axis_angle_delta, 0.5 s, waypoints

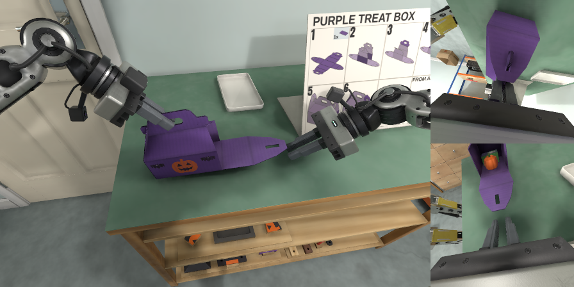R 403 -257 37, 12 76 -64, 99 -15 0, 16. L 444 24 140, -10 -67 -73, 99 -14 0, 4. Base. Head -10 48. Camera 118 -14 424, 66 -12 -74, -18 -98 0

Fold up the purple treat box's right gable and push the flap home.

right position: 1.0 6.0 2.9; rotation: 0.83 -0.14 0.55 1.2
left position: -0.1 -0.5 -0.2; rotation: 0.98 -0.20 0.03 1.6; gripper: 0.0
base: 0.0 0.0 0.0
